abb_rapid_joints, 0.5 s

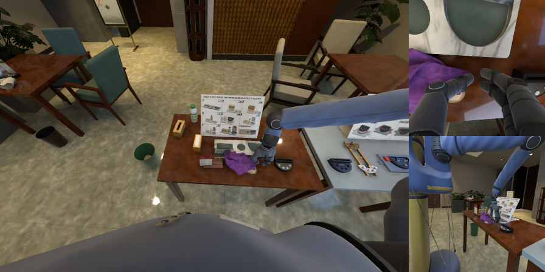R joints 90 48 -126 121 -66 -21 -112, 546 -327 787, 1 -13 -99, 3 -99 13, 12, tips 0 -18 177, 15 17 178, -15 17 178. Torso joints 782. Base. Camera 129 -2 1589, 59 5 -80, 8 -100 0
MoveAbsJ [90.0,48.5,-126.0,121.4,-65.7,-21.2,-111.5], vmax, fine, tool0;
g_MoveTo 12.1;
Set_thumb [0.0,-18.1,177.1];
Set_index [15.2,16.5,178.3];
Set_middle [-15.2,16.5,178.3];
Set_torso [781.6];
Set_base [0.0,0.0,0.0];

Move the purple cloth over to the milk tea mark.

MoveAbsJ [89.9,48.9,-126.3,121.3,-65.8,-21.6,-112.0], vmax, fine, tool0;
g_MoveTo 13.1;
Set_thumb [0.0,-18.6,177.5];
Set_index [15.2,16.9,178.3];
Set_middle [-15.2,16.9,178.4];
Set_base [0.0,-0.1,0.0];
